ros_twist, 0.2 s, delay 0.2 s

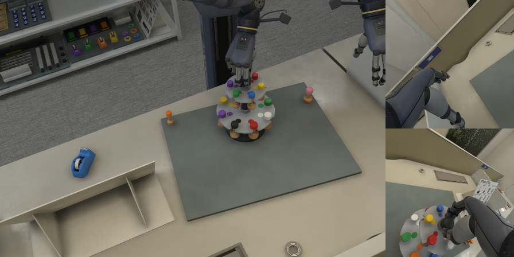R 446 -56 240, 3 0 -100, 82 -58 3, 24, tips 15 27 124, 24 66 125, 5 66 125, -10 43 56, -22 42 51. L 570 250 303, 0 0 -100, -100 0 0, 96, tips 15 12 123, 21 -106 124, 4 -106 125, -13 -107 122, -28 -104 102. Camera 1250 -313 1045, -63 6 -77, 21 97 -10

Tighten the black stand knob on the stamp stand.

right_twist: {linear: {x: 0.000, y: -0.002, z: 0.001}, angular: {x: 0.00, y: -0.02, z: 1.91}}
right_gripper: {position: 0.033}
right_thumb: {thumb_x: 0.001, thumb_y: -0.023, thumb_z: 0.002}
right_index: {index_x: 0.000, index_y: 0.020, index_z: 0.000}
right_middle: {middle_x: -0.001, middle_y: 0.022, middle_z: 0.001}
right_ring: {ring_x: 0.000, ring_y: 0.000, ring_z: 0.000}
right_little: {little_x: 0.000, little_y: 0.000, little_z: 0.000}
left_twist: {linear: {x: 0.000, y: 0.000, z: 0.000}, angular: {x: 0.00, y: 0.00, z: 0.00}}
left_gripper: {position: 0.096}
left_thumb: {thumb_x: 0.000, thumb_y: 0.000, thumb_z: 0.000}
left_index: {index_x: 0.000, index_y: 0.000, index_z: 0.000}
left_middle: {middle_x: 0.000, middle_y: 0.000, middle_z: 0.000}
left_ring: {ring_x: 0.000, ring_y: 0.000, ring_z: 0.000}
left_little: {little_x: 0.000, little_y: 0.000, little_z: 0.000}
